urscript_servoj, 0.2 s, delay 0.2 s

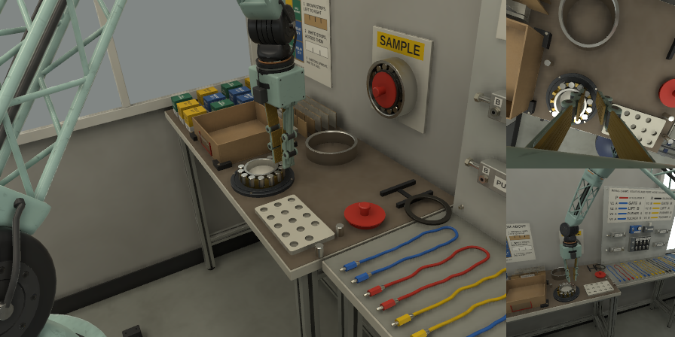R joints -40 45 102 1 32 29, 632 515 81, 1 1 -100, 18 -98 -1, 30. Torso joints 153. Camera 197 -420 646, 30 81 -50, 91 -40 -11
servoj([-0.7048, 0.7874, 1.7732, 0.0136, 0.5668, 0.5138])
rq_move(212)
set_torso([0.153])

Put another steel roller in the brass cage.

servoj([-0.5952, 0.7341, 1.9271, 0.0070, 0.4776, 0.4102])
